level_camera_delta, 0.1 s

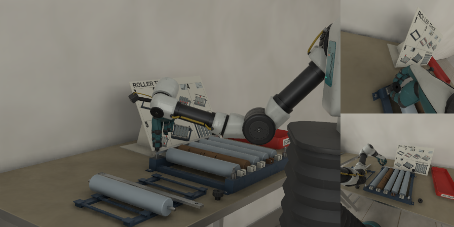R -22 439 1698, 0 100 0, -7 0 100, 23, tips 16 29 124, 24 66 125, 6 66 125, -10 43 56, -22 42 51. Base. Camera 532, 1 19 98, 100 -5 0

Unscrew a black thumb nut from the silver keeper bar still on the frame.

R499499500500478501485t503536483i497479492m500483492r500500500l500500500 B500500500
